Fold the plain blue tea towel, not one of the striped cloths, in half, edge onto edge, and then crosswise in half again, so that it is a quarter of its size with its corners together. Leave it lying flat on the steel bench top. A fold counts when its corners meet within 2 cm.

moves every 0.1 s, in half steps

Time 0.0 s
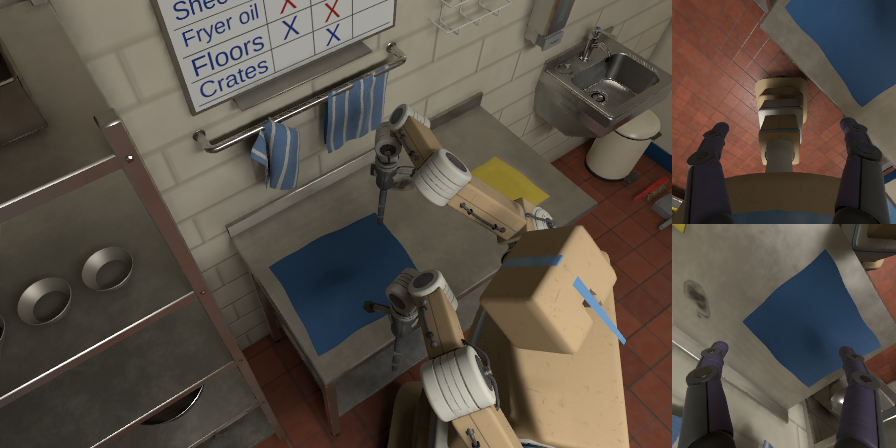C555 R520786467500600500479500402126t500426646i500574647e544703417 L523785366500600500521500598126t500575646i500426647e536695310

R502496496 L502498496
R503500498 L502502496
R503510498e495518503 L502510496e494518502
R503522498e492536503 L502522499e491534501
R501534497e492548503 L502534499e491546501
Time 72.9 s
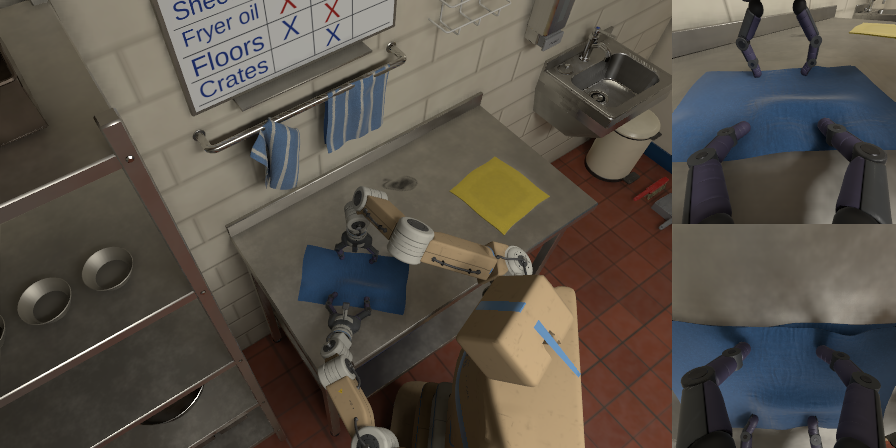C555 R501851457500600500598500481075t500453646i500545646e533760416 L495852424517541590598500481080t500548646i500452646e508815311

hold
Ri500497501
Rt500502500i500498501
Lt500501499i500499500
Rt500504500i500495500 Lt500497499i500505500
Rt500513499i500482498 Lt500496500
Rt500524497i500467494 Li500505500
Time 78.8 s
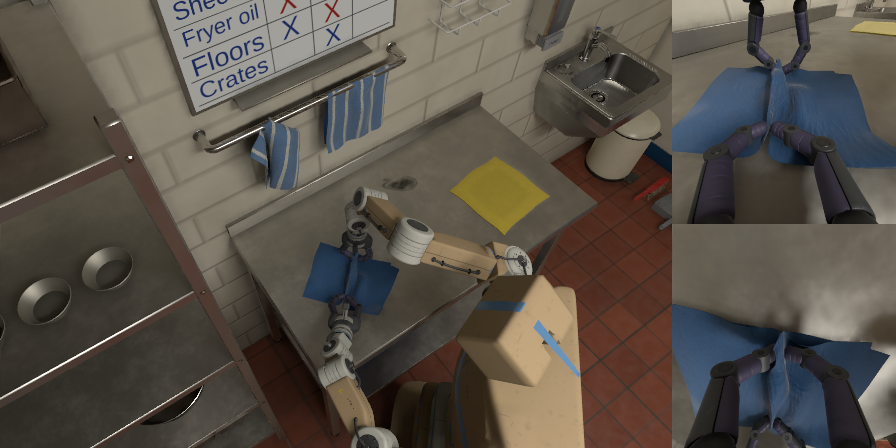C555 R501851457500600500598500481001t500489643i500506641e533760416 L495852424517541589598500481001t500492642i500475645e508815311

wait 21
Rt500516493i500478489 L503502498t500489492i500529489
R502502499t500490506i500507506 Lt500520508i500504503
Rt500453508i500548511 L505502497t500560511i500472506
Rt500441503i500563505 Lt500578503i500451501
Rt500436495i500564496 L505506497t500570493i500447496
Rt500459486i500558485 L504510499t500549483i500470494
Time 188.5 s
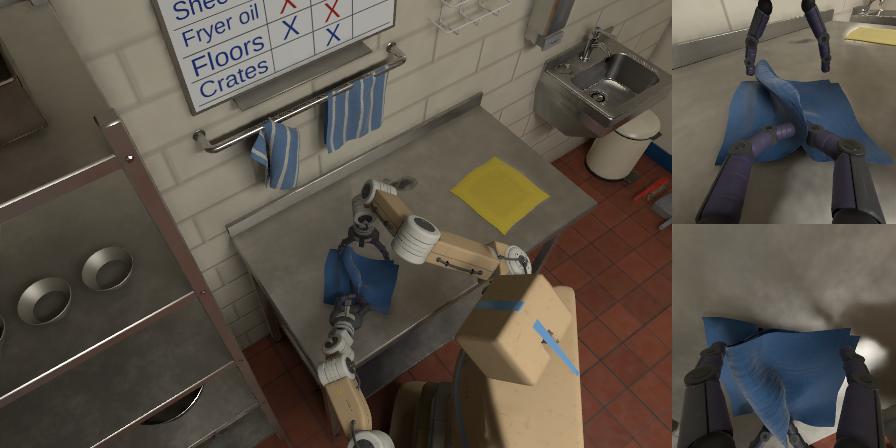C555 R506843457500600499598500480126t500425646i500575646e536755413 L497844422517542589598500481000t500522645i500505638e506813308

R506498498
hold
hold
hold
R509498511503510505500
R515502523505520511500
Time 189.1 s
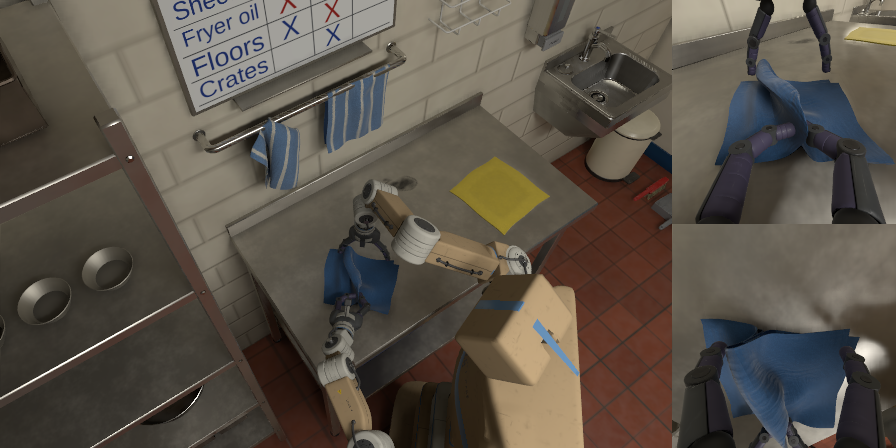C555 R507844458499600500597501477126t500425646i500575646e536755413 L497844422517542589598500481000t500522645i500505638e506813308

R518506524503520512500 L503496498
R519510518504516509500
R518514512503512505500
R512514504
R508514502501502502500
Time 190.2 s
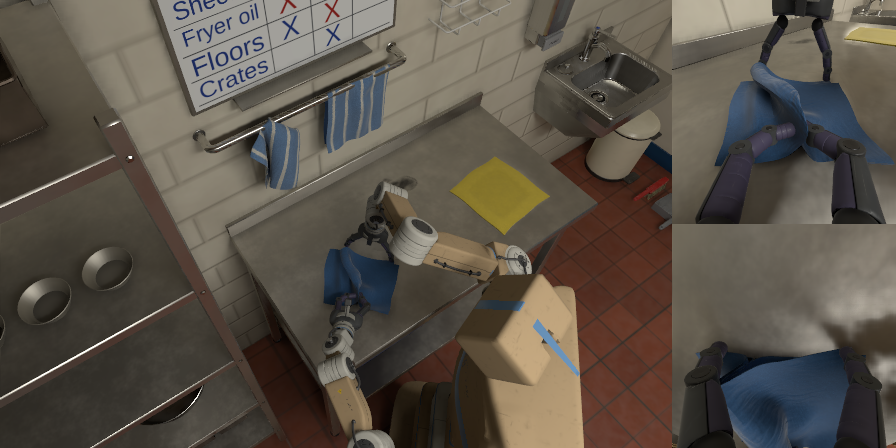C555 R511849463492600503593508465126t500425646i500575646e534757413 L497844423517542589598500481000t500522645i500505638e506813308

R509498496
R513498494i500499501
R516498494
R516498494
R516498494
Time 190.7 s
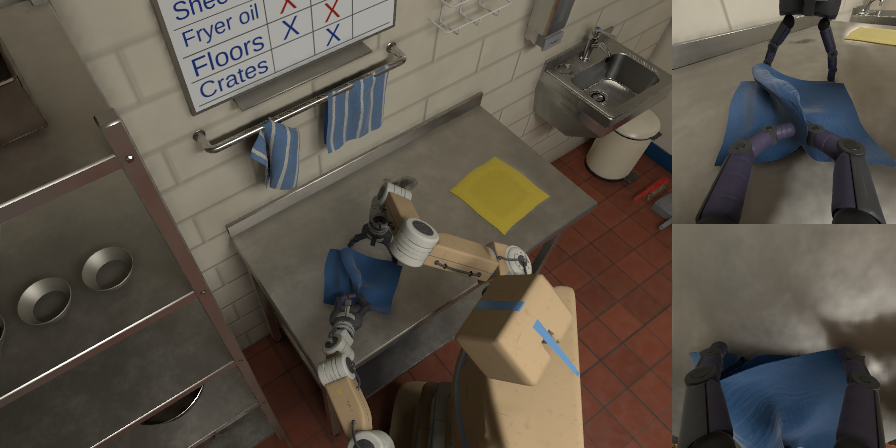C555 R514849462492600503593508465126t500425646i500574647e535756412 L497844423517542589598500481000t500522645i500505638e506813308

R516498494
hold
Ri500499500
R503492498
R503484498
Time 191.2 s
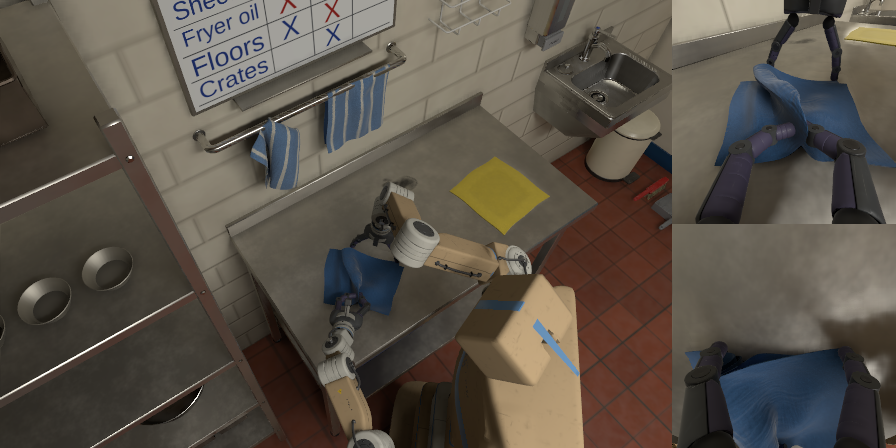C555 R516849462492600503593509465126t500425646i500573647e535756411 L497844423517542589598500481000t500522645i500505638e506813308

R503478498
R503478498i500501500
R501484497
hold
hold
hold
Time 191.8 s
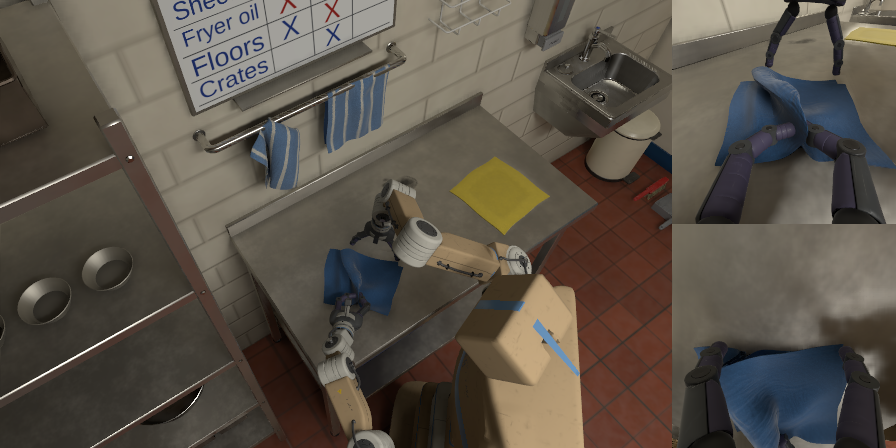C555 R516845462492600503593509465126t500425646i500574647e536754411 L497844423517542589598500481000t500522645i500505638e506813308

R498486504492496498500 L503478501
R492476510483492497500 L503460505500502500500
R490472514481490496500 L504452507
R492472513479488497500 L504452507
R492470510478490500500 L502450503
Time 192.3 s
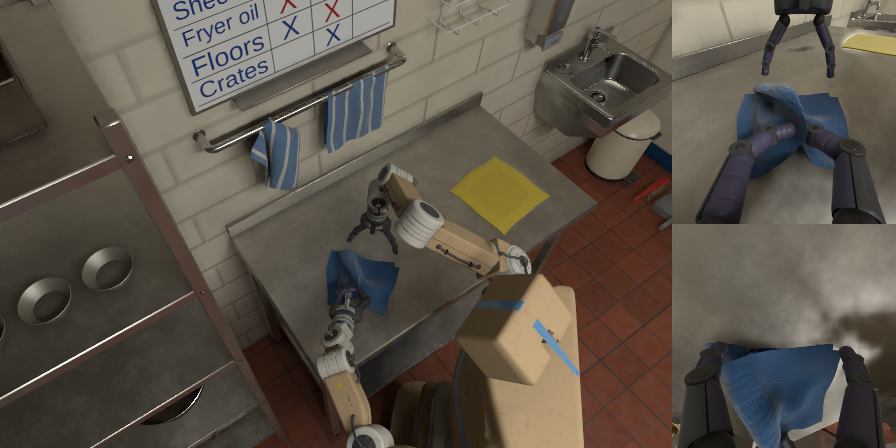C555 R513841464495599489596502471126t500425646i500574647e538751424 L497836424518542589598500480000t500522645i500506638e506808310

R492472510479492502500e528492585 L504452502
R491474511478492503500e535494589 L504452502
R489472509477492506500e542498592 L505450504
R489472509477494506500e544508591 L505452504
R491474508480494506500e541516588 L504456499
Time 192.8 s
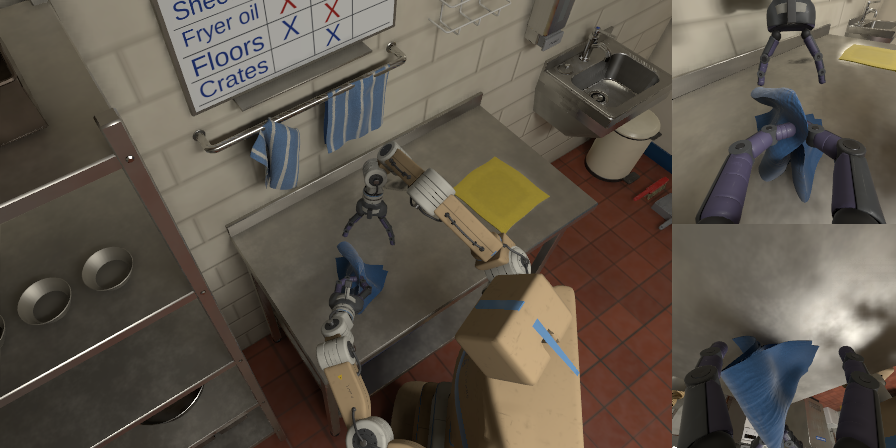C555 R510834467494595469597499478126t500425646i500574647e548750446 L497824426518542589598500480000t500522645i500506638e505800312

R495482503486496504500 L502470499
R499492498 L503486498
hold
hold
hold
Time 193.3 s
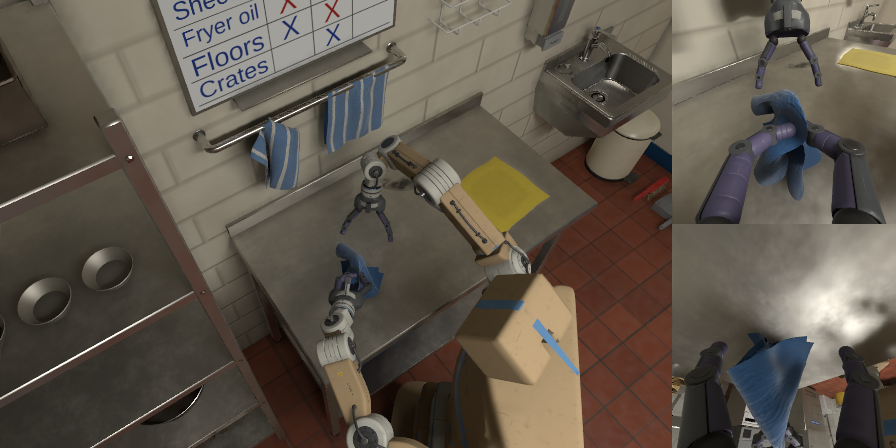C555 R509832468493593463598500480126t500425646i500574647e552751453 L497820426518542589598500480000t500522645i500506638e505798313

hold
R505498497
L502498496
hold
hold
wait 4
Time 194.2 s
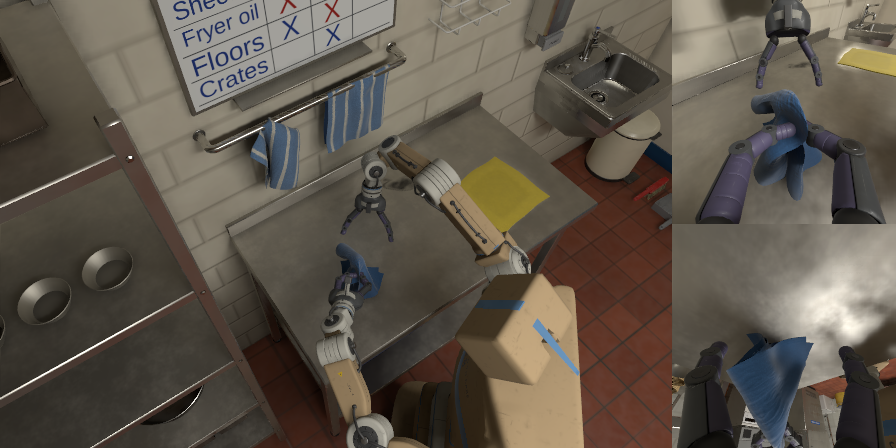C555 R509832468493593463598500479126t500425646i500574647e552751453 L497820426518542589598500480000t500522645i500506638e506798313

Le497484499
L502494496
L502474496
L504452499
L506438501499500498500
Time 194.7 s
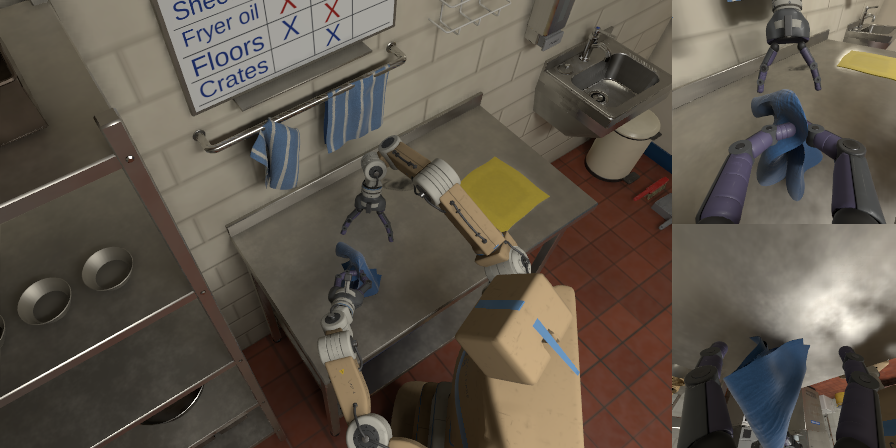C555 R509832468493593463598500479126t500425646i500574647e552751453 L497816427518542589598500480000t500522645i500506638e505793312

L503436501
L503436501
L504436499
L506436501
L504440499
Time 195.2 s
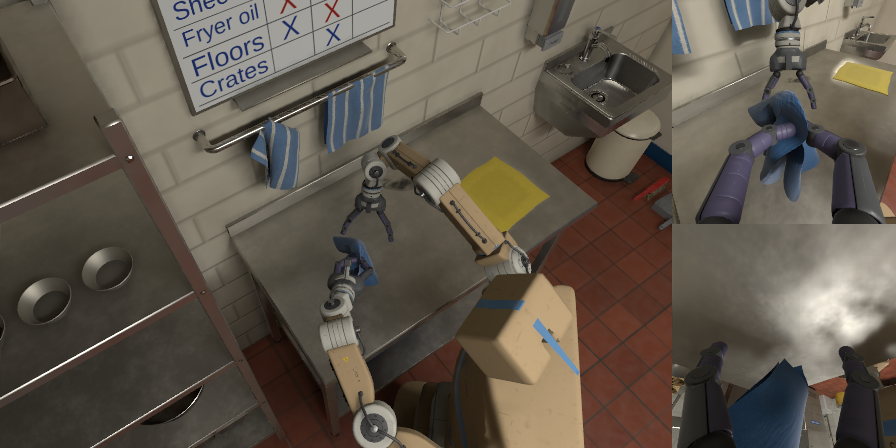C555 R509832468493593463598500479126t500425646i500574647e552751453 L498800428519543589598499480000t500522645i500506638e508781316

L503458498
hold
hold
hold
hold
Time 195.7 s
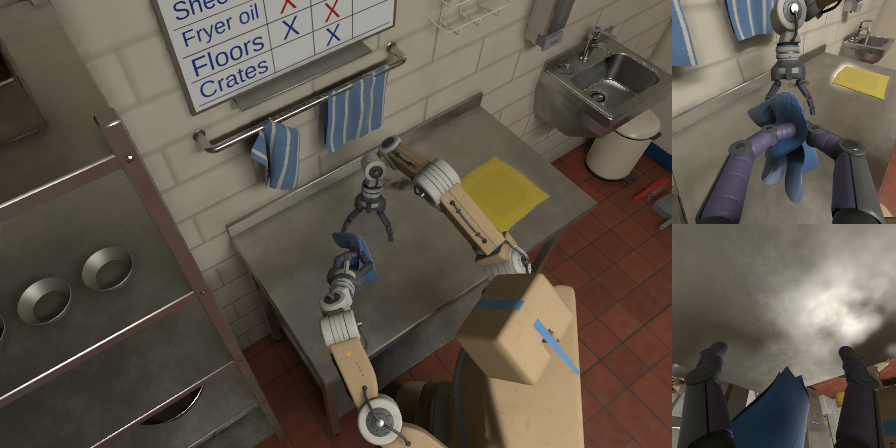C555 R509832468493593463598500479126t500425646i500574647e552751453 L498795428519543589598499480000t500522645i500506638e510777317

hold
L504498495
hold
hold
L504498495
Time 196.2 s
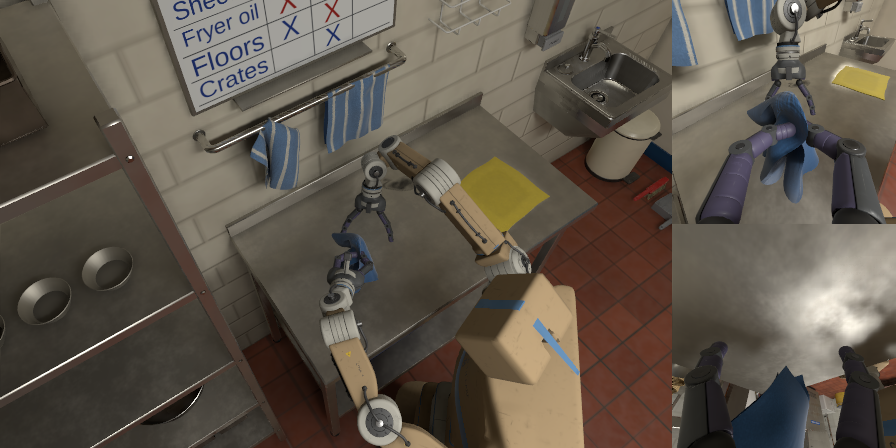C555 R509832468493593463598500479126t500425646i500574647e552751453 L498795428518543589598499480000t500522645i500506638e510778317

hold
hold
hold
hold
hold
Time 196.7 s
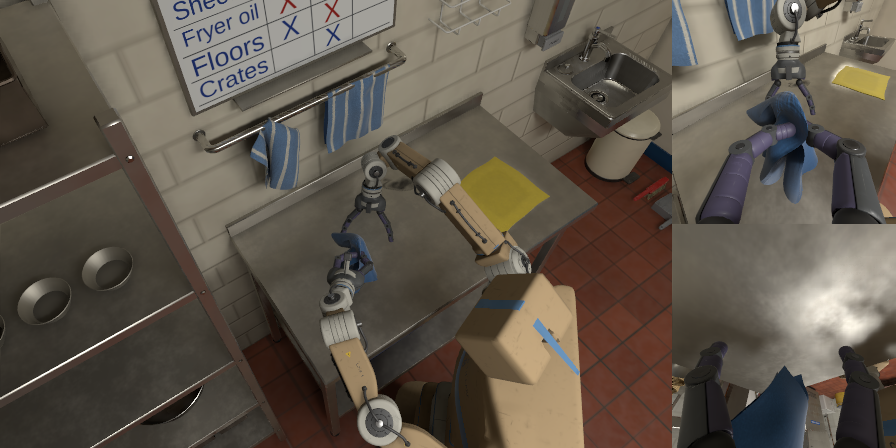C555 R509832468493593463598500479126t500425646i500574647e552751453 L498795428518543589598499480000t500522645i500506638e510778317

hold
hold
hold
hold
hold
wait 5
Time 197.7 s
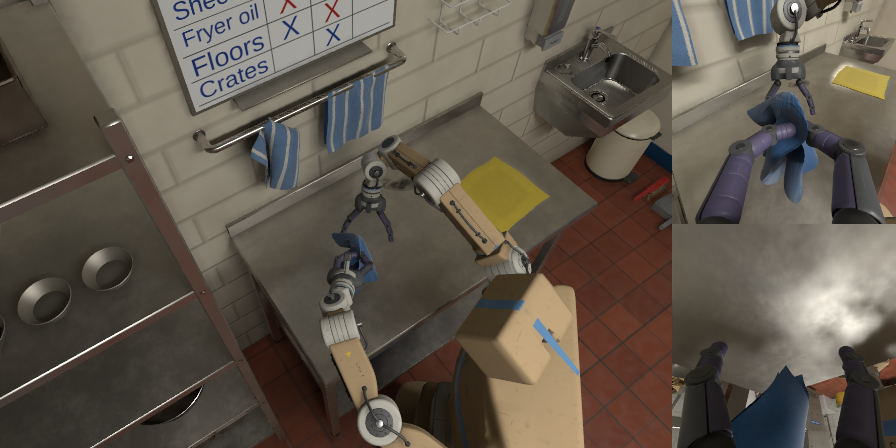C555 R509832468493593463598500479126t500425646i500574647e552751453 L498795428518543589598499480000t500522645i500506638e510778317

R504488495503496501500t500504501i500496500 L508500490504504509500
R504478495507494500500t500513501i500488500 L513500484508508519500
R502474496507492500500t500512500 L514500481510510522500
R502474496507490500500t500510499i500490499 L514502481510510522500e485512474
R503476498507490500500t500506499i500490499 L513502484507510522500
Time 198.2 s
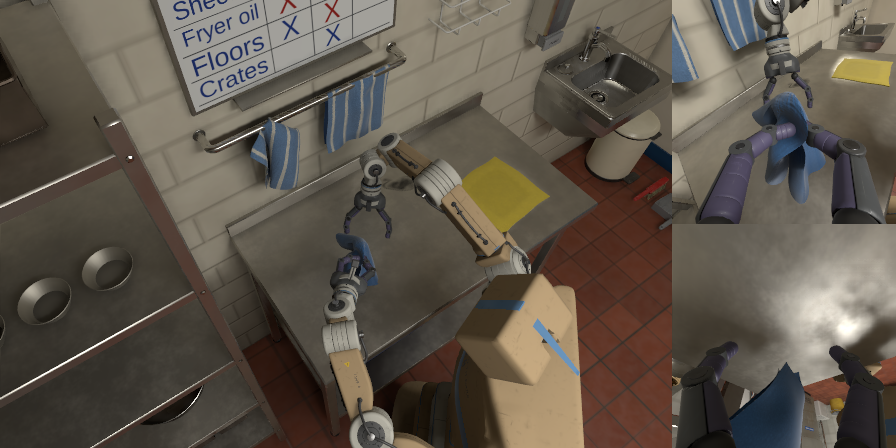C555 R509828468494594467599501485107t500438646i500561647e552749450 L500795425518540590595515474000t500522645i500506638e505781311

R505476497509492499500t500505500i500489500 L513500484507512522500
R503474498507492500500t500505500i500490500e507488493 L512500482510512522500
R503474498507492500500t500506500i500495500e509488496 L512502482510510522500
R505476497507492500500t500508500i500496500e505492497 L512500482508510523500
R504476495507490500500t500500501i500493500 L513502484507510522500
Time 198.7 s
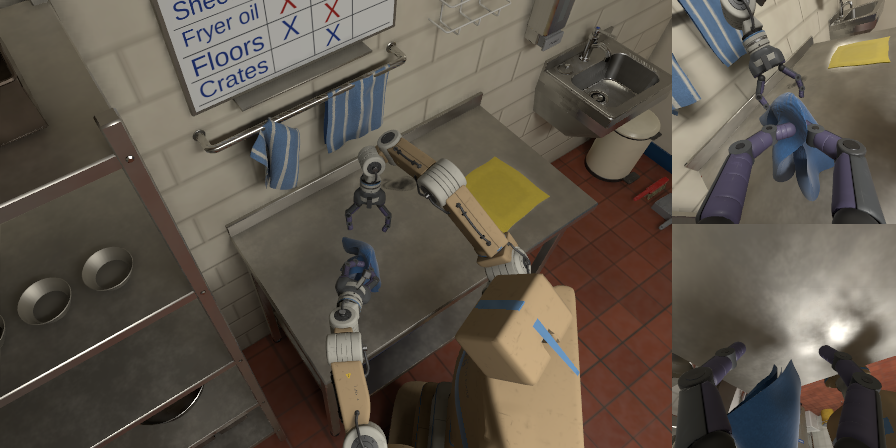C555 R510822468497596473600501493085t500448646i500549647e554745447 L502796422519537591587537467000t500522645i500506638e502784305

R502476496507490500500t500509501i500478499 L513500484509510521500
R502474496507490500500t500502500i500501500 L513500484510512522500
R503474498509492499500t500502499 L513500484508512523500
R503476498509492499500i500511500 L511502483507510522500
R505476497507492500500 L512500482508510523500
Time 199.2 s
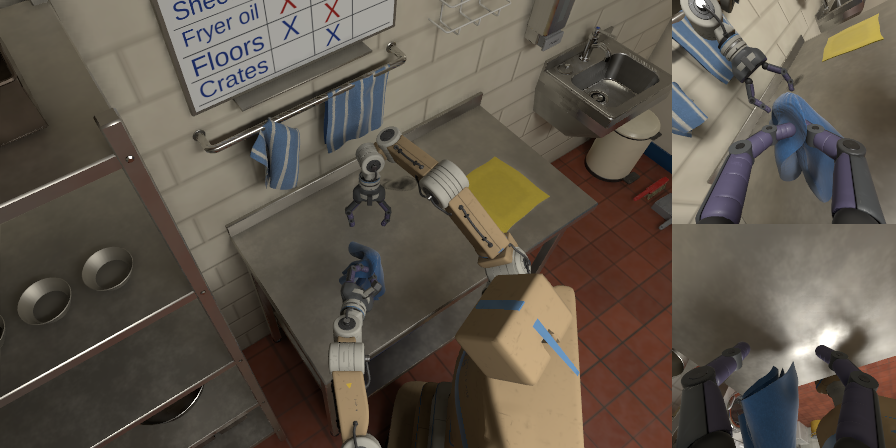C555 R510816469499598480600501501079t500452646i500546647e554742444 L505797418520534592574556463000t500522645i500506638e500787300

R505476497506492498500 L512500485509510521500
R503484498504494499500 L508500490506506513500
L504498495
R502498496
hold
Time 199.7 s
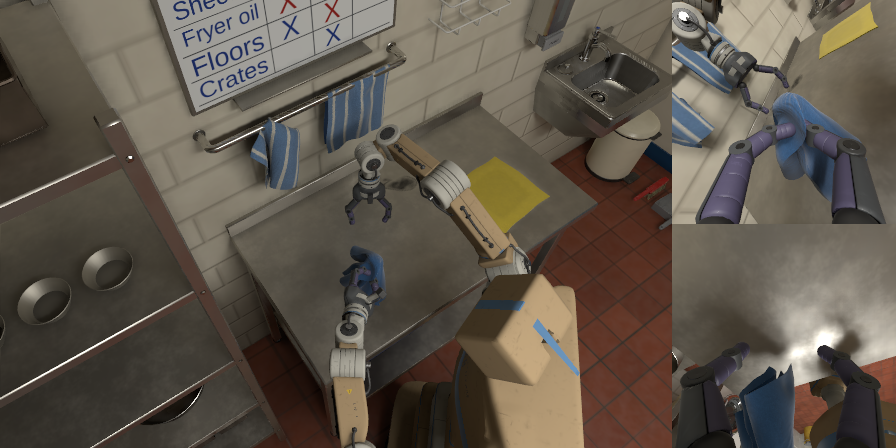C555 R510813469501599483600500505080t500451646i500548647e555741443 L506798417521532592567564463000t500522645i500506638e499788297

hold
hold
hold
L501496497
hold
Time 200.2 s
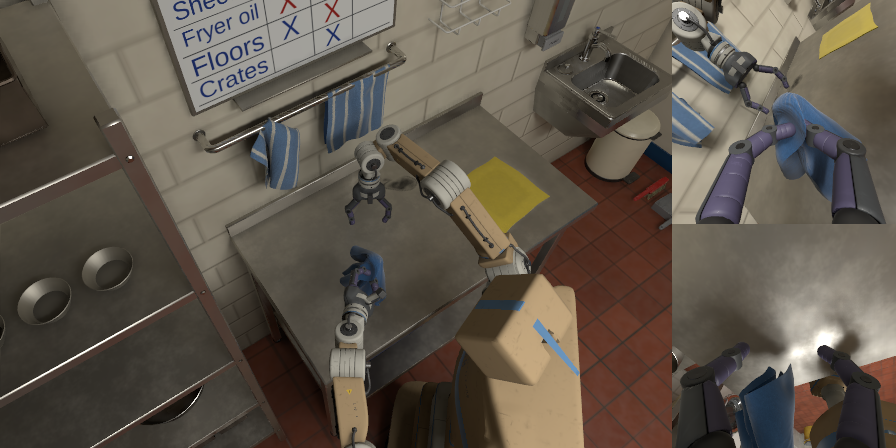C555 R510813469501599483600500505080t500451646i500548647e555741443 L506797416521532592567564463000t500522645i500506638e499788297

hold
hold
hold
hold
hold
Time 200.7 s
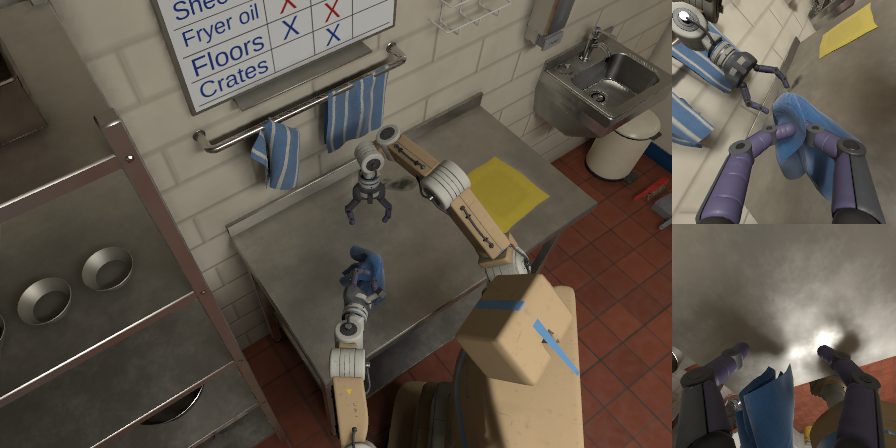C555 R510813469501599483600500505080t500451646i500548647e555741443 L506797417521532592567564463000t500522645i500506638e499788297

hold
hold
hold
hold
hold
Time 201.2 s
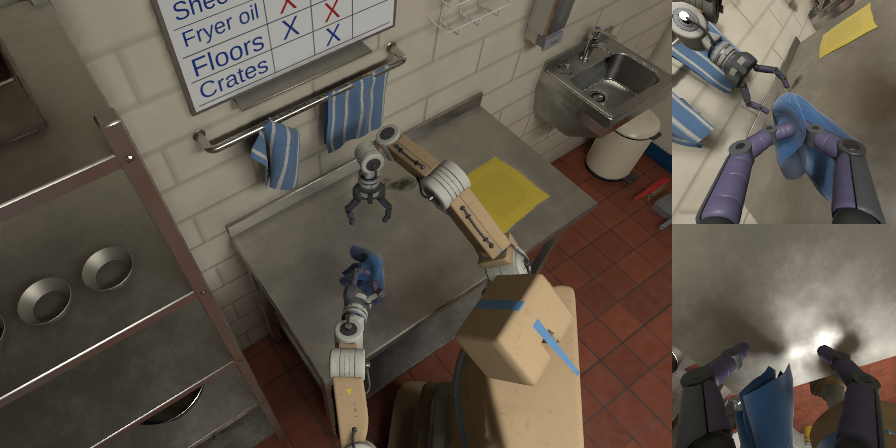C555 R510813469501599483600500505080t500451646i500548647e555741443 L506797417521532592567564463000t500522645i500506638e499788297

hold
hold
hold
hold
hold
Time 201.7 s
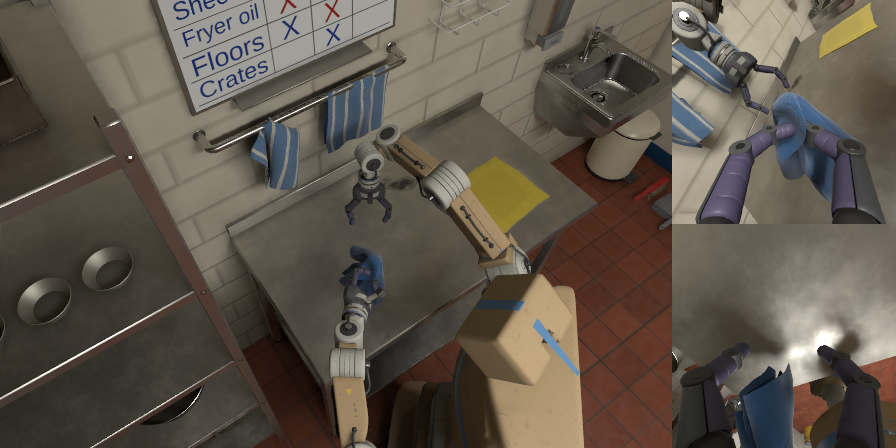C555 R510813469501599483600500505080t500451646i500548647e555741443 L506797417521532592567564463000t500522645i500506638e499788297

hold
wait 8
R495500489503486501500t500512500i500489500 L507498503
R486502483507472503500t500513500i500488500e486504486 L511500509
R480504480508466504500t500511500i500488500 L511502512
R482504481508468504500t500503500i500495500 L511504512499500503500
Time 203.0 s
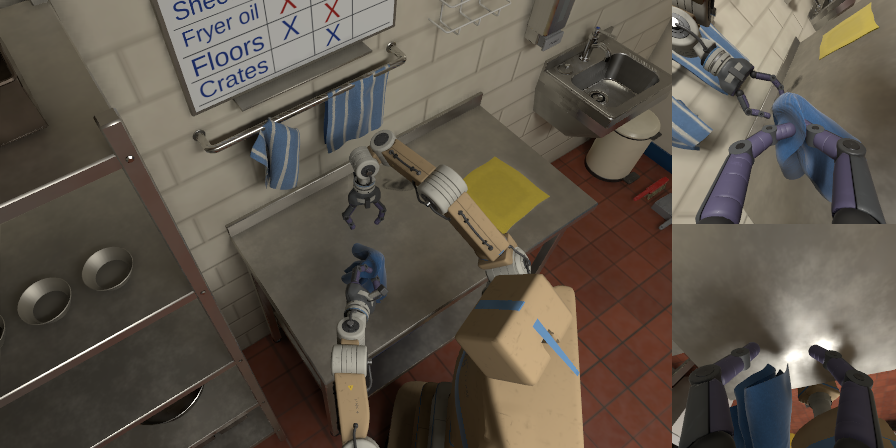C555 R506814466502599487597502524056t500464646i500536647e552742439 L508798419521532592567564462000t500522645i500506638e500788299

R482504481507468503500t500512498i500482497 L511504512
R482504481507466503500t500504499i500494499 L513502513
R482504481508466504500t500514497i500481495 L512502511
R482504481508466504500t500497501i500506501e485506477 L511502512
R481502479507466503500 L511502512500502500500
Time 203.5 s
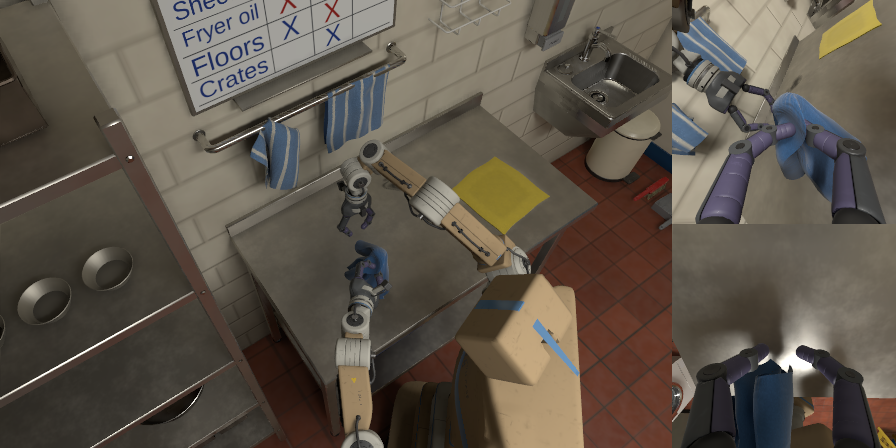C555 R501816462502600494585502553036t500472645i500525645e547743432 L510800423521533592566565462000t500522645i500506638e501788303

R482502481507466503500 L511502512
R481504482508466504500 L511502512
R483504482508470504500 L511500509
R492500488504482502500 L508498504
hold
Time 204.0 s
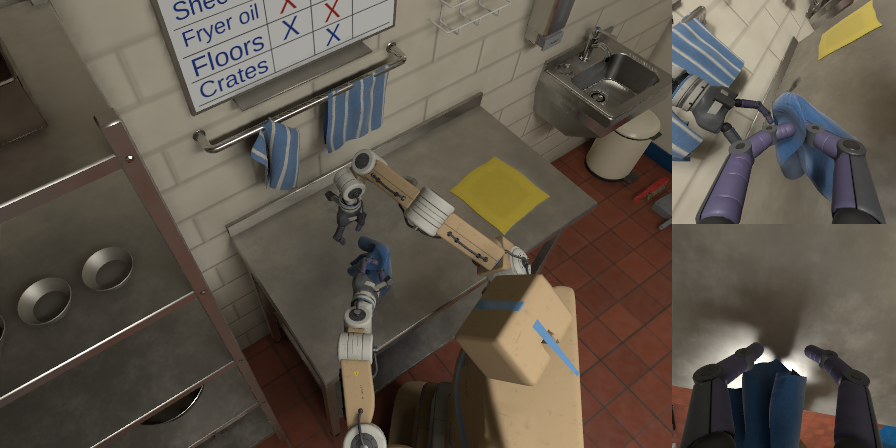C555 R496817459500600500570500572048t500468646i500532646e544745427 L512801426522533592566565461000t500522645i500506638e502788307

R503498498500498500500
L503498498
hold
hold
hold
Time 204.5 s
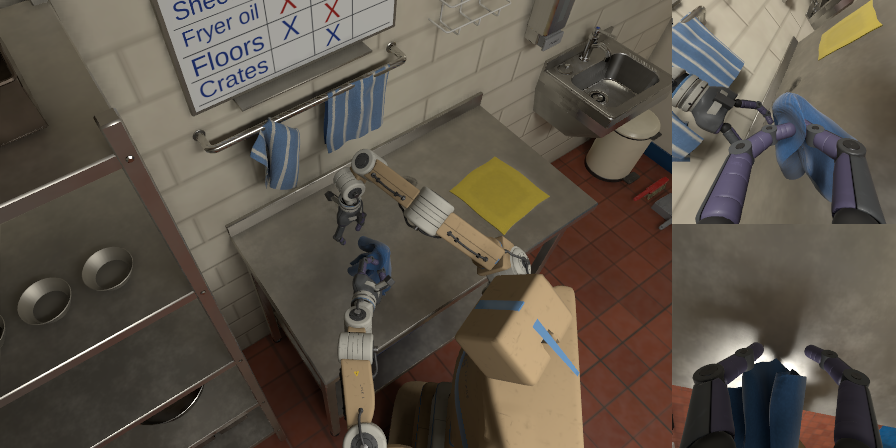C555 R496817459500600500569500572048t500468646i500532646e544746427 L512801426522533592566565461000t500522645i500506638e502788307

hold
hold
hold
hold
hold
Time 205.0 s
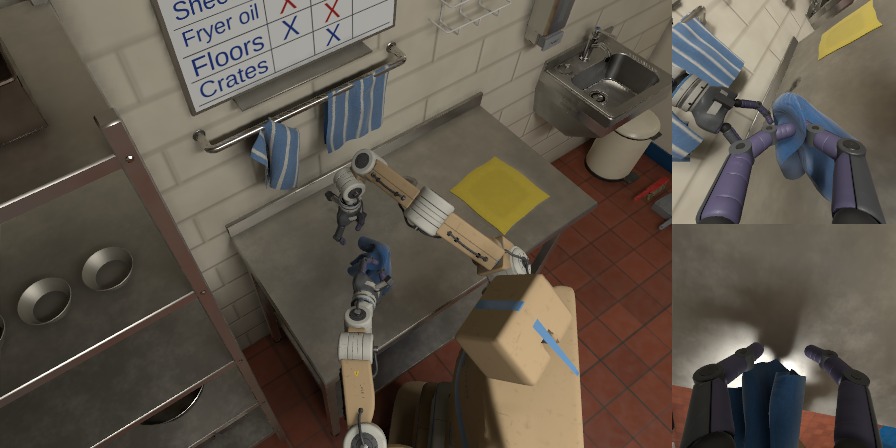C555 R496817459500600500569500572048t500468646i500532646e544746427 L512801426522533592566565461000t500522645i500506638e502788307

hold
hold
hold
hold
R503496486501486502500
R502494474501474502500e501494483
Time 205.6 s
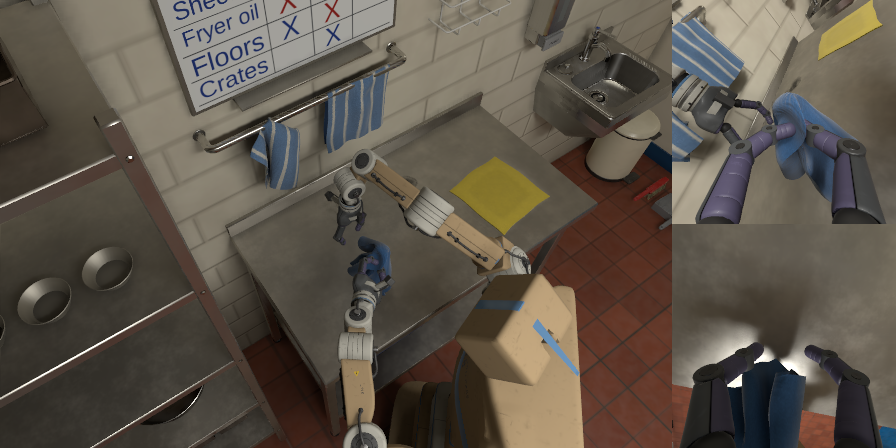C555 R496817458500600500567500575048t500468646i500532646e543746426 L512801426522533592566565461000t500522645i500506638e502788307

R506494470501470502500e503492479
R511494473500476500500e500496478
R518496481500484500500e502496477
R524496482500488500500e505492475
R531496485e508490473
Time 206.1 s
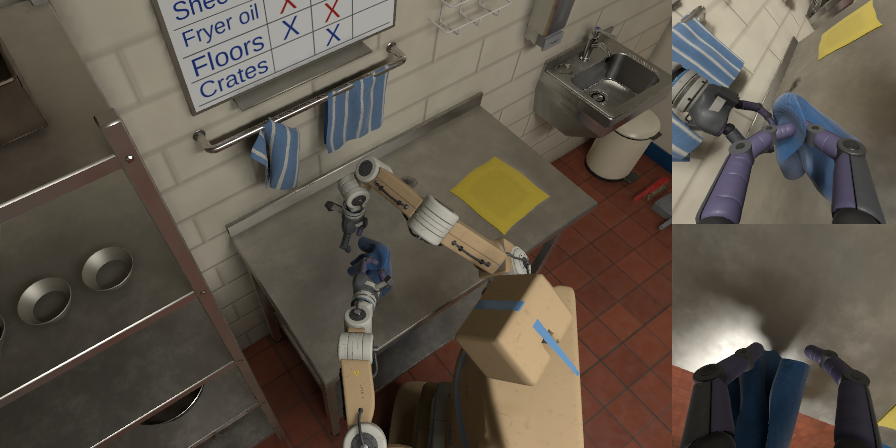C555 R499817452499600500551500586048t500468646i500532646e545743417 L512801426522533592566565461000t500522645i500506638e502788307

R532494486e509490475
R532496486e508494476
R530496487e507496478
R528496488e507496481
R528498491e509494484
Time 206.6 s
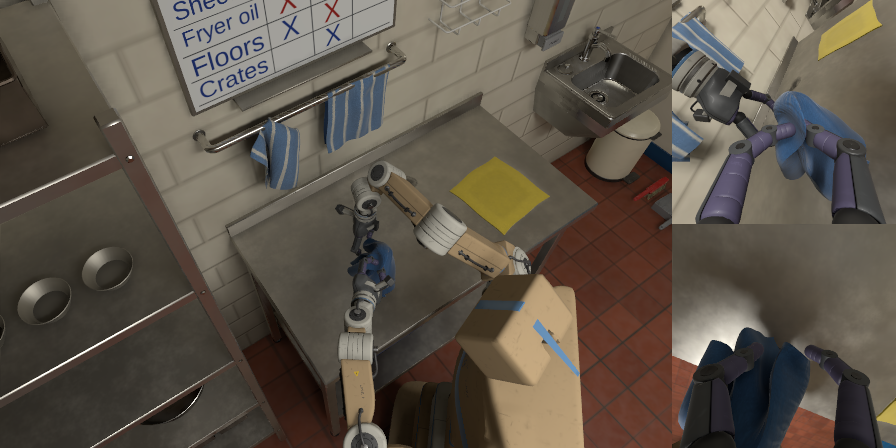C555 R507816449499600500550500586048t500468646i500532646e548740409 L512801426522533592566565461000t500522645i500506638e502788307

R527498490e510492486
R527498490e510492486
R527496490e510492486
R525496491e509494489
R517498493e507498496
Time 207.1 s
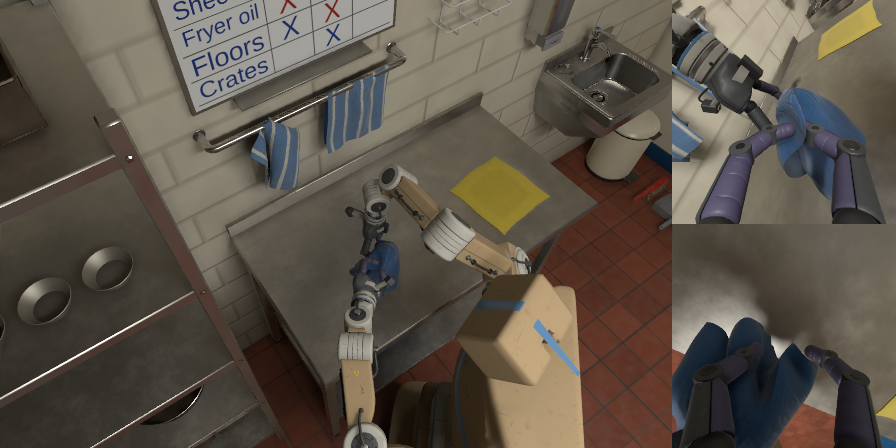C555 R513816447499600500550501586048t500468646i500532646e551737405 L512801426522533592566565461000t500522645i500506638e503788307

hold
hold
hold
hold
hold
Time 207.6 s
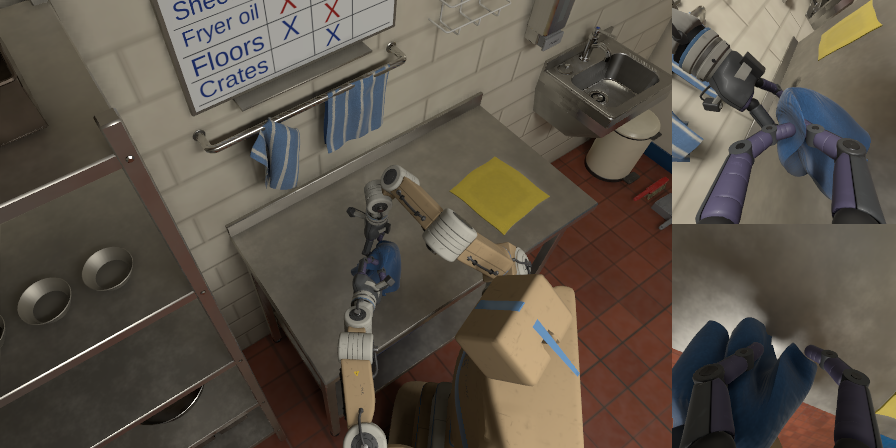C555 R514816447499600500550500586048t500468646i500532646e552737404 L512801426522533592566565461000t500522645i500506638e503788307

hold
hold
hold
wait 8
R503496501t500502500i500498500
R504496502t500505500i500496500
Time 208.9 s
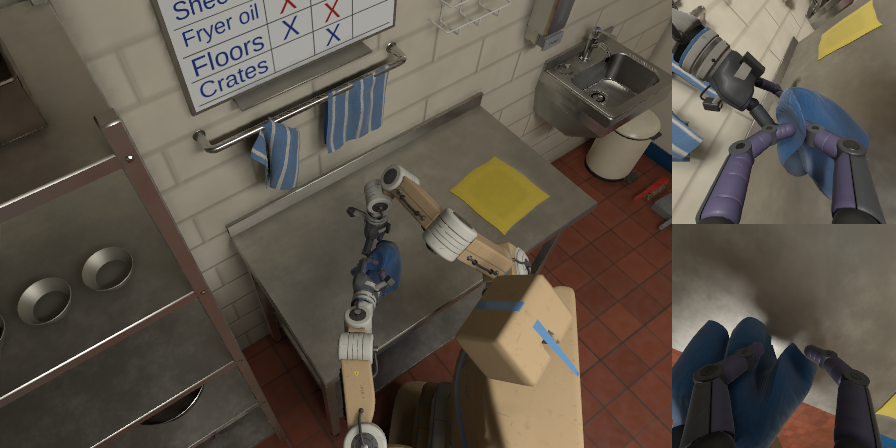C555 R514816448499600500550500586046t500469646i500531646e552737405 L512801426522533592566565461000t500522645i500506638e502788307

R505496504
R507496503t500505500i500496500
R507496503t500505500i500496500
R505496504502500499500i500496500
R505498504i500496500
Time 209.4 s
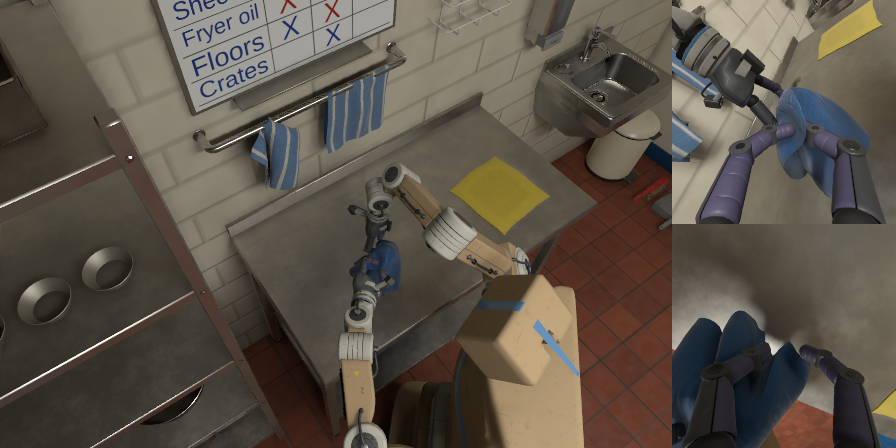C555 R515816449500600500550500586033t500476646i500525646e552737405 L512801426522533592566565461000t500522645i500506638e502788307

R505498504t500509497i500487496
Rt500518494i500475491
Rt500498501i500501501
R503496498
hold
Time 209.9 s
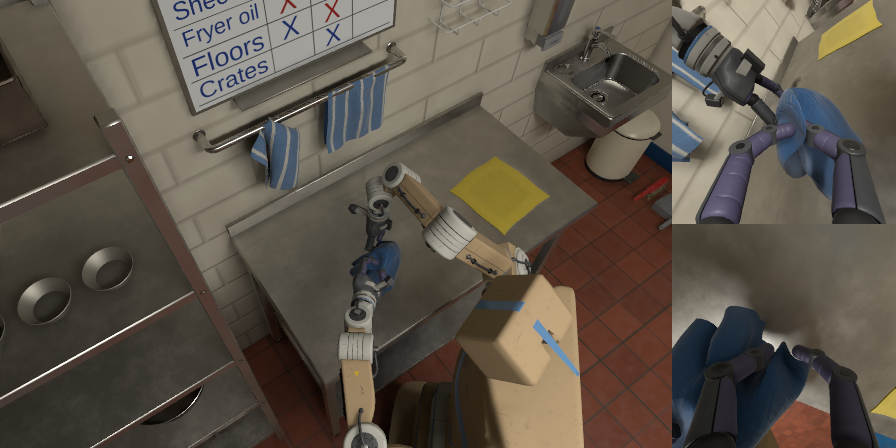C555 R515816450500600501550500586024t500479646i500519646e551737406 L512801426522533592566565461000t500522645i500506638e503788307

hold
hold
hold
hold
hold
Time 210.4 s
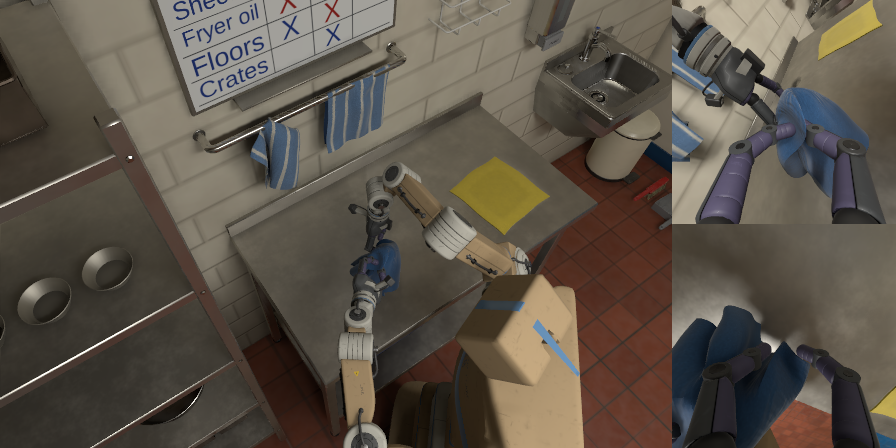C555 R515816450500600500550500586029t500477646i500522646e551737406 L512801426522533592566565461000t500522645i500506638e503788307

hold
hold
hold
hold
hold
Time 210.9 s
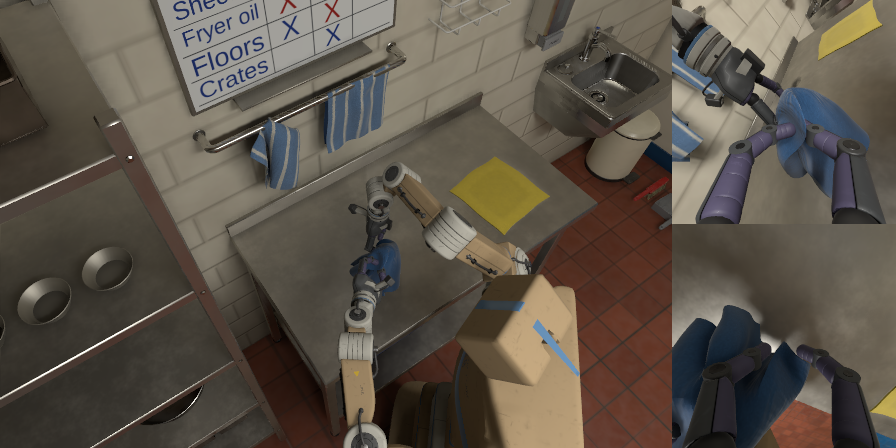C555 R515816450500600500550500586029t500477646i500522646e551737406 L512801426522533592566565461000t500522645i500506638e503788307

hold
hold
hold
hold
hold
hold
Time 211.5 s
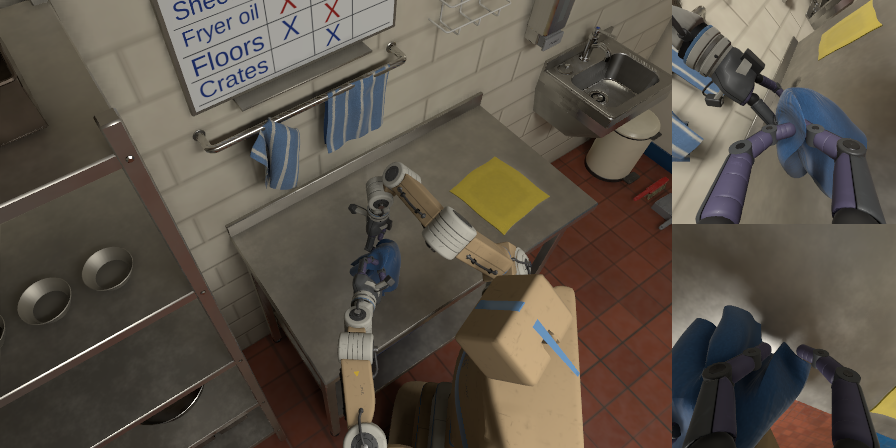C555 R515816450500600500550500586029t500477646i500522646e551737406 L512801426522533592566565461000t500522645i500506638e503788307

hold
hold
hold
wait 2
R503498498500514500500 L499496498
R503498498500528500500 L494496499
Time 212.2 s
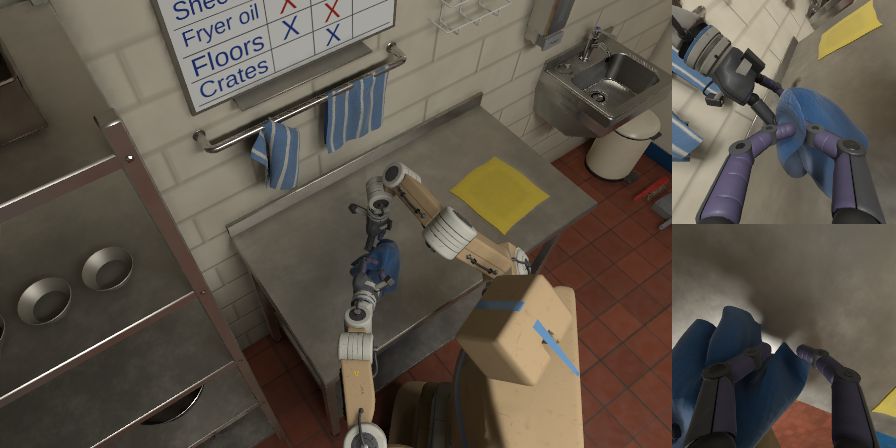C555 R515816450500600500554500584029t500477646i500522646e551737406 L512801426522533592566565461000t500522645i500506638e503788307

R503498498500532500500 L492498498
R504496495500532500500 L492498498
R508496494500532500500 L492496498
R510496493500530500500 L494496499
R513496491500528500500 L494498499
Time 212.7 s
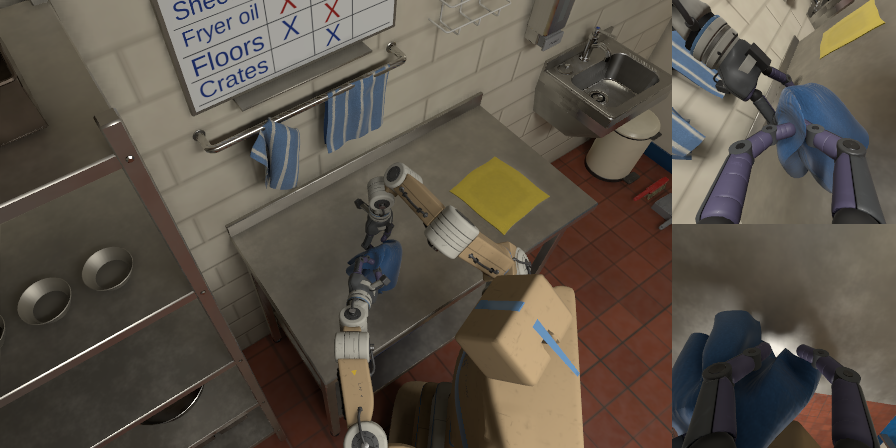C555 R516816450500600500576500565029t500477646i500522646e553736405 L509801427522533592566565461000t500522645i500506638e503788308

R515496490500528500500 L492498498
R517496489500528500500 L492496498
R515496490500524500500 L494496499502500499500
R510496493500514500500
hold
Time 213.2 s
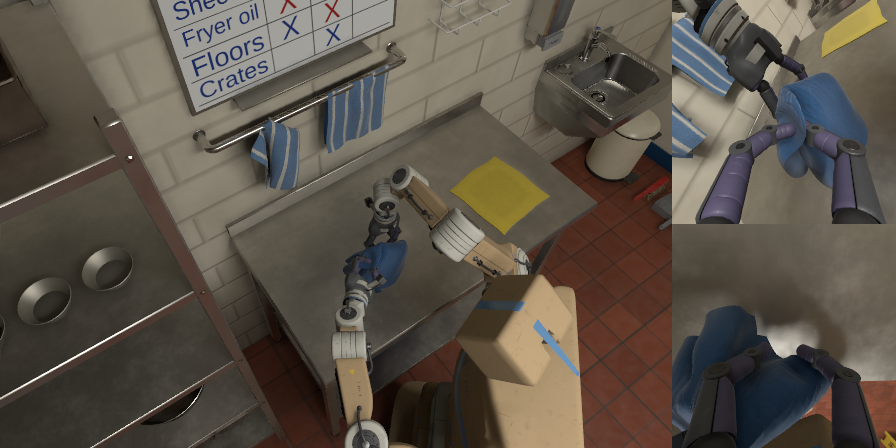C555 R519816448500600500588500547029t500477646i500522646e555735403 L507801427522532592566564462000t500522645i500506638e503788308

hold
hold
hold
hold
hold
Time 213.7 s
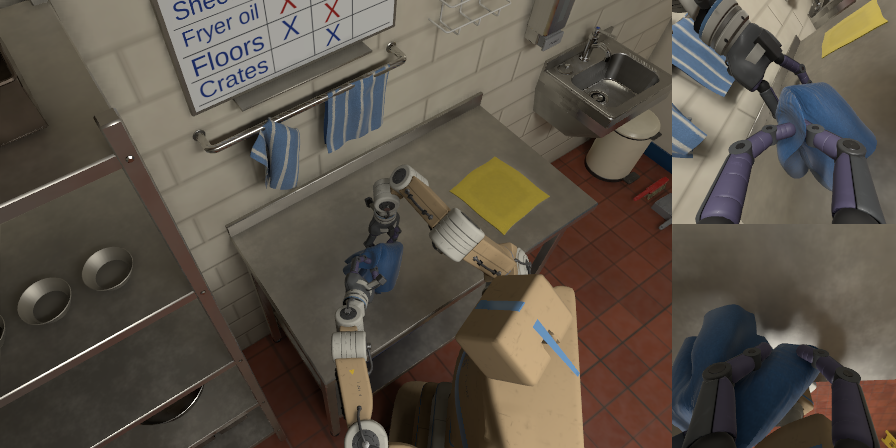C555 R519816448500600500588500547029t500477646i500522646e555735403 L507801427522532592566564462000t500522645i500506638e503788308

hold
hold
hold
hold
hold
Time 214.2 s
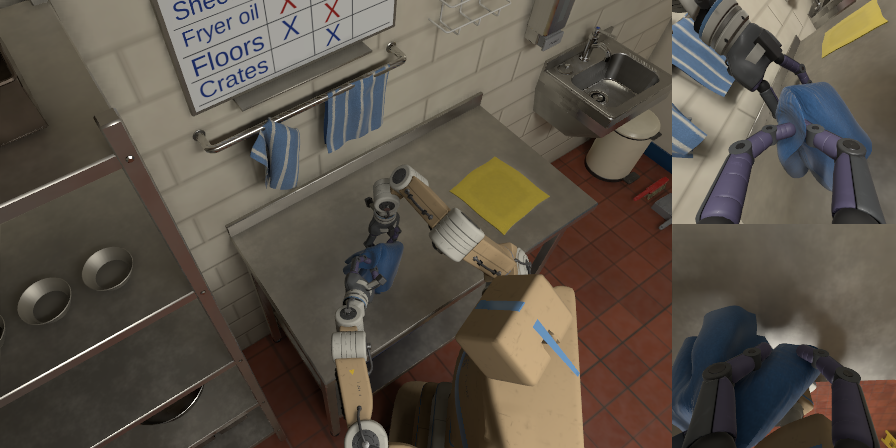C555 R519816448500600500588500547029t500477646i500522646e555735403 L507801427522532592566564462000t500522645i500506638e503788308

hold
hold
hold
hold
hold
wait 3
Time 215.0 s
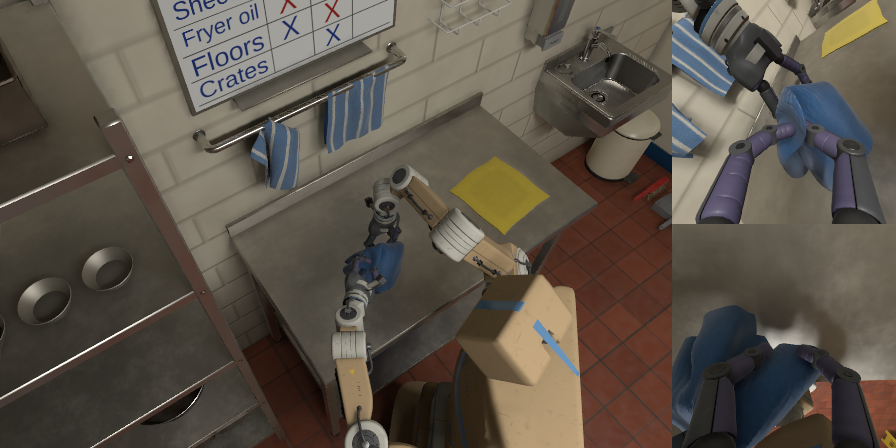C555 R519816448500600500588500547029t500477646i500522646e555735403 L507801427522532592566564462000t500522645i500506638e503788308

hold
hold
hold
hold
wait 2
R494498513500506500500 L499496496501498502500
